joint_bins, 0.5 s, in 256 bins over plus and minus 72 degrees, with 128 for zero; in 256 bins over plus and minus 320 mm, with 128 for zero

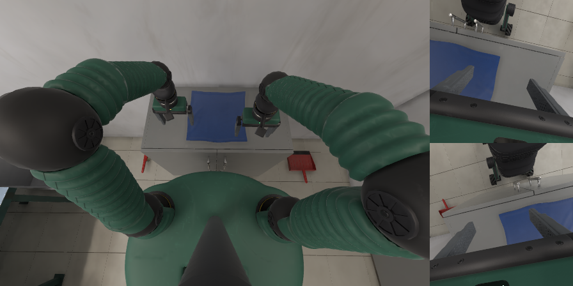R joints -8 -1 4 128 0 53 11, 355 -137 1019, 0 0 -100, 0 100 0, 110. L joints -4 13 1 119 0 48 5, 417 169 985, 0 0 -100, 0 100 0, 110. Torso joints 631. Base. Head 1 69. Camera 88 2 1592, 36 1 -93, 3 -100 0

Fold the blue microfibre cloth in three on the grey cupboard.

128 135 128 128 127 121 107 227 130 132 131 129 127 123 109 227 128 128 128 128 128 128
